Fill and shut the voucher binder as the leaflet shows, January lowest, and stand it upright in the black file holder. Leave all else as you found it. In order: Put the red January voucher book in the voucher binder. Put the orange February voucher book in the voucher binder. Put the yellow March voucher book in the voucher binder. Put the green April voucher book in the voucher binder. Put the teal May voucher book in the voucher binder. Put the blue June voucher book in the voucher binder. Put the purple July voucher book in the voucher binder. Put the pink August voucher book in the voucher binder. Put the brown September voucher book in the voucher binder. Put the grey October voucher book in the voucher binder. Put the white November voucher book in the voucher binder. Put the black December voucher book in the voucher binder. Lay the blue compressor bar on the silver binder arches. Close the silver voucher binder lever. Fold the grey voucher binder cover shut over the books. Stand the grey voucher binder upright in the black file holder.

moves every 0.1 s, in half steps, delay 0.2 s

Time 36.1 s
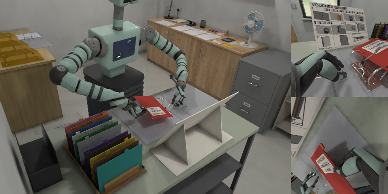C532 R505677502581513557490599492000t514533604i515543605m503541604e404617484 L551690539443570458441500581013t513474605i518448605m504447605e568654651

R503516503496500507500
R503516503494500506500
hold
R501500503499500502500
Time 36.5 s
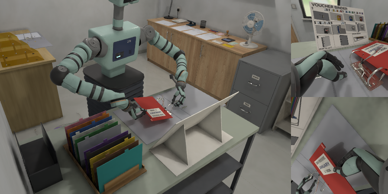C532 R505681502581517557487599489000t513533604i514543605m503542604e406618484 L551690539443570458441500581013t513474605i518448605m504447605e568654651

hold
hold
R499476504
R499458502497498497500
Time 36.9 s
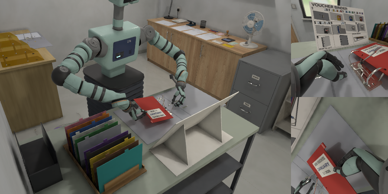C532 R506682502580520556484598488000t513533604i514543605m503542604e407618483 L551690539443570458441500581013t513474605i518448605m504447605e568654651

R500458500490494493500t500518492i502486494
R500466500485490489500
R501474498485490487500
R501480498488494490500
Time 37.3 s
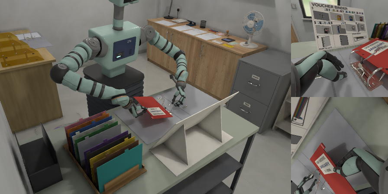C532 R506676502580520557487598484000t513533604i516543606m503543604e406614484 L551690540442570458441500581013t513474605i518448605m504447605e568654651

R498488499
R498492499497498497500
Rt504519492i495490495m501493497
hold
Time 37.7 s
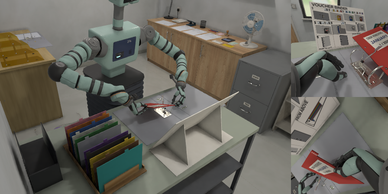C532 R506672501578520560495597475000t511533604i521540605m503545605e404613484 L551690540443570458441500581013t513474605i518448605m504447605e568654651

hold
hold
hold
R499498502506504506500t505520491i494489495
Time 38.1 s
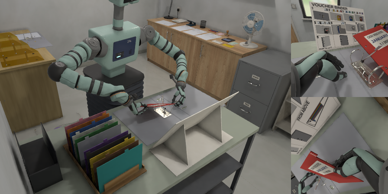C532 R506672501578519560496597474000t511533604i522539604m505545605e404613484 L551690539443570458441500581013t513474605i518448605m504447605e568654651

R499500502513506512500
R498500499512506514500
R498500499512506514500
R497500501515506513500
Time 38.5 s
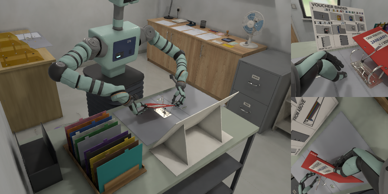C532 R506673501578521559489597480000t512533604i520540605m505545605e405612484 L551690539443570458441500581013t513474605i518448605m504447605e568654651

R497500501515506513500t506520491
R500500500512506514500
R500500500512508514500
R498500499512508514500
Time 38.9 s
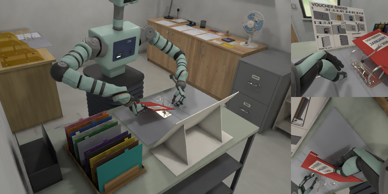C532 R506673501579523558479597490000t512532604i520540605m505545605e407612483 L551690539443570458441500581013t513474605i518448605m504447605e568655651

R498500499513506512500e516494497
R500498500513506512500t507520491
R497500501513506512500
R497504503
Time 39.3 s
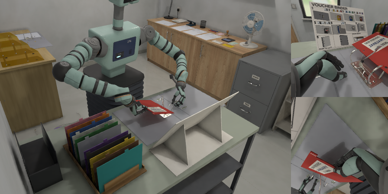C532 R506674500579526556469595501000t512532604i520540605m505545605e410611483 L551690539443570458441500581013t513474605i518448605m504447605e568655651

R497508503501500503500
R500506500
R501502498
R500502500t508520490
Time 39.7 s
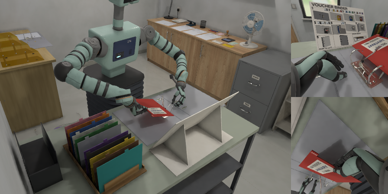C532 R505676500579527555463593507000t512532604i520540605m505545605e412612482 L551690539443570458441500581013t513474605i518448605m504447605e568655651

R497504503
R498510506497500503500
R501514504496500507500
R503516503496500507500
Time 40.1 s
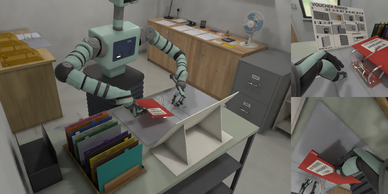C532 R505677500579528555462592507000t513532604i520540605m505545605e413613482 L551690539443570458441500581013t513474605i518448605m504447605e568655651

R501516503494500506500
R501508503
hold
hold
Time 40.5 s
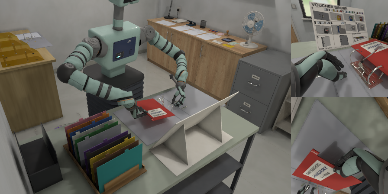C532 R506682500577534554458591503000t513533603i520540605m505545605e415613482 L551690539443570458441500581013t513474605i518448605m504447605e568655651

R499484504501502498500
R497472503504504495500
R496466501506504489500t508520491i496488494m499492496
R494466500507504485500
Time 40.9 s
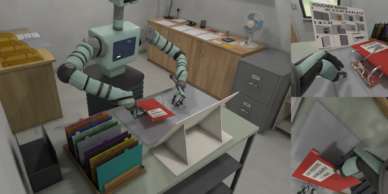C532 R506681500578533554459591504000t513533603i520540605m505545605e414613482 L551690539443570458441500581013t513474605i518448605m504447605e568655651

R493472502507504485500
R496480501505504491500i498488494
R498488499504502495500
R499494502
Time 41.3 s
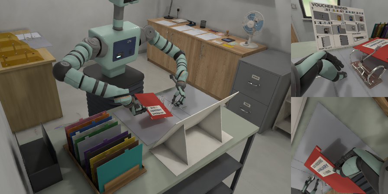C532 R505674500582523553467594509000t514533604i518542605m503543604e409611483 L551690540443570458441500581013t513474605i518448605m504447605e568655651

R499496502501500498500t505519492i500488495
hold
Rt501518492m501498499
R499496504
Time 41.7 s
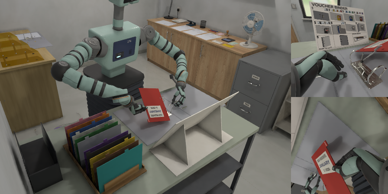C532 R505673500583521552470595511000t518534603i515543605m503540603e408612483 L551690539443570458441500581013t513474605i518448605m504447605e568655651

Rt499516492
hold
Rt498516492i502486494m500499499
hold
R499496502t497516493i500485494
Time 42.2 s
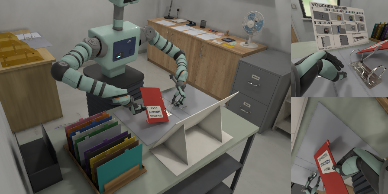C532 R505672500583520552470595511000t518535603i514544606m504540603e408612483 L551690539443570458441500581013t513474605i518448605m504447605e568655651

R496490499495498496500
R494486498488494492500
R496488499481490488500
R498492499478490484500t497520492m500495498
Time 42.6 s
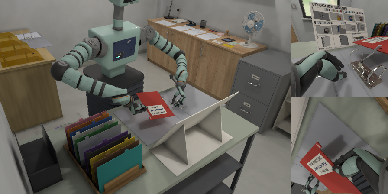C532 R505672500583520552471595509000t518532604i522541605m504543604e407611483 L551690539443570458441500581013t513474605i518448605m504447605e568655651

R497496501478488484500
R499498504478488484500
R501498504478488484500
R499498502478488484500t499521490
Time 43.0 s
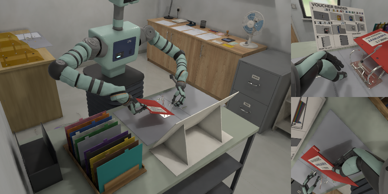C532 R504671499580520557483598490000t516531604i521540605m504544605e404611484 L551690539443570458441500581013t513474605i518448605m504447605e568655651

R499496502478488483500
R501496503476490482500
R501498504476490484500
R499498504479488487500
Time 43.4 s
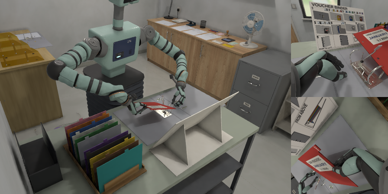C532 R504671500577520560495596474000t516532604i521540605m504544605e403611484 L551690539443570458441500581013t513474605i518448605m504447605e568655651

R499498502483490488500
R501498503488494490500
R499496502493498496500
hold
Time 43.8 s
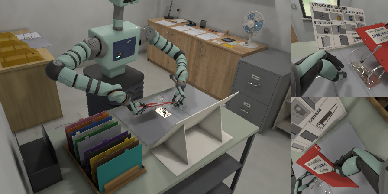C532 R504671500575522563508591459000t516532604i521540605m504544605e401612485 L551690539443570458441500581013t513474605i518448605m504447605e568655651

hold
R499498502
Rt498520492i495488494m500494497
hold
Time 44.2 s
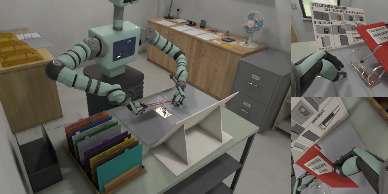C532 R504671500574522563510589456000t516532604i521540605m504544605e401612485 L551690539443570458441500581013t513474605i518448605m504447605e568655651

hold
R499496504507500504500t500519491i499488495
R499494504513502511500
R499494502520504517500
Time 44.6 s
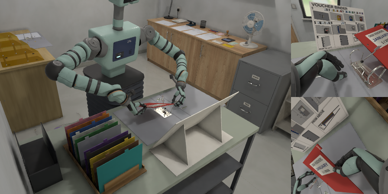C532 R504671500574522563509590457000t514533604i516542605m505543605e401612485 L551690539443570458441500581013t513474605i518448605m504447605e568655651

R499494502523504520500
R499492502525504521500
R499494502525506521500
R499496504523506520500
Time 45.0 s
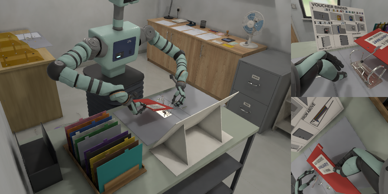C532 R504670500573522565494596474000t514533604i515543605m505543605e404611484 L551690539443570458441500581013t513474605i518448605m504447605e568655651

R499498504524504518500
R499498502526504519500
R499500502523504520500
R499500502520504517500
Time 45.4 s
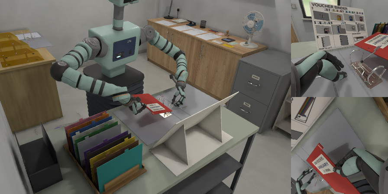C532 R504670500573521566481598491000t514533604i515543605m505543605e407612483 L551690539443570458441500581013t513474605i518448605m504447605e568655651

R499498502513502511500t499519492i501488495m499496498
R499496502506500506500
hold
hold
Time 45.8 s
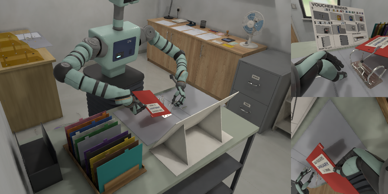C532 R504671500572520567470595504000t513533604i514543605m504543605e411613482 L551690539443570458441500581013t513474605i518448605m504447605e568655651

Rt500518492m501494497
R499498502
hold
hold
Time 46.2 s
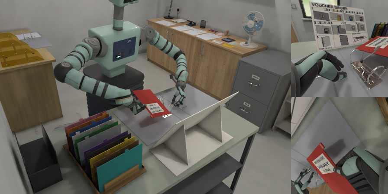C532 R504671500571521567469595504000t513534604i514543606m504543605e411613482 L551690539443570458441500581013t513474605i518448605m504447605e568655651

Ri502486495m500495498
hold
hold
R499498502493500496500t499519491i497491496m500493496
